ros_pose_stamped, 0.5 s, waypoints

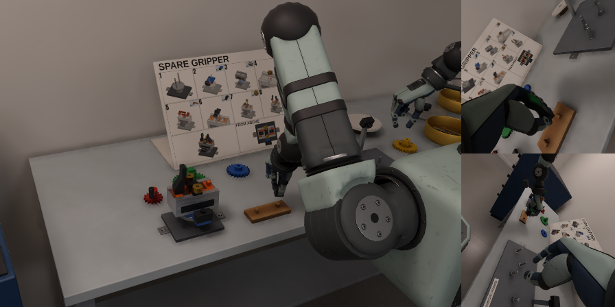R 430 -282 1018, 0 -1 -100, 42 91 -1, 10, tips 12 23 104, 12 56 105, 5 37 62, -8 34 55. L 461 53 888, 0 0 -100, -95 31 0, 13, tips 13 -24 104, 20 -49 106, 6 -50 105, -9 -36 47. Base. Camera -291 611 1520, 75 -42 -51, -46 -89 6
right_pose: {position: {x: 0.4304, y: -0.2815, z: 1.0180}, orientation: {x: -0.217, y: -0.976, z: 0.003, w: 0.001}}
right_gripper: {position: 0.0102}
right_thumb: {thumb_x: 0.0124, thumb_y: 0.0233, thumb_z: 0.1042}
right_index: {index_x: 0.0124, index_y: 0.0556, index_z: 0.1052}
right_middle: {middle_x: 0.0051, middle_y: 0.0366, middle_z: 0.0618}
right_ring: {ring_x: -0.0085, ring_y: 0.0336, ring_z: 0.0555}
left_pose: {position: {x: 0.4607, y: 0.0526, z: 0.8884}, orientation: {x: -0.589, y: 0.808, z: -0.001, w: 0.002}}
left_gripper: {position: 0.0130}
left_thumb: {thumb_x: 0.0130, thumb_y: -0.0244, thumb_z: 0.1045}
left_index: {index_x: 0.0202, index_y: -0.0495, index_z: 0.1058}
left_middle: {middle_x: 0.0060, middle_y: -0.0503, middle_z: 0.1052}
left_ring: {ring_x: -0.0090, ring_y: -0.0357, ring_z: 0.0470}
base: {forward: 0.0000, left: 0.0000, turn_left: 0.000}

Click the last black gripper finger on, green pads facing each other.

right_pose: {position: {x: 0.4305, y: -0.2816, z: 1.0180}, orientation: {x: -0.217, y: -0.976, z: 0.003, w: 0.001}}
right_thumb: {thumb_x: 0.0125, thumb_y: 0.0231, thumb_z: 0.1042}
right_index: {index_x: 0.0122, index_y: 0.0553, index_z: 0.1051}
right_middle: {middle_x: 0.0050, middle_y: 0.0367, middle_z: 0.0621}
right_ring: {ring_x: -0.0085, ring_y: 0.0336, ring_z: 0.0556}
left_pose: {position: {x: 0.4673, y: 0.0895, z: 0.9184}, orientation: {x: -0.326, y: 0.946, z: -0.003, w: -0.001}}
left_gripper: {position: 0.0001}
left_thumb: {thumb_x: 0.0152, thumb_y: -0.0403, thumb_z: 0.0995}
left_index: {index_x: 0.0183, index_y: -0.0398, index_z: 0.1029}
left_middle: {middle_x: 0.0052, middle_y: -0.0434, middle_z: 0.1021}
left_ring: {ring_x: -0.0090, ring_y: -0.0358, ring_z: 0.0469}
base: {forward: 0.0001, left: 0.0000, turn_left: 0.000}
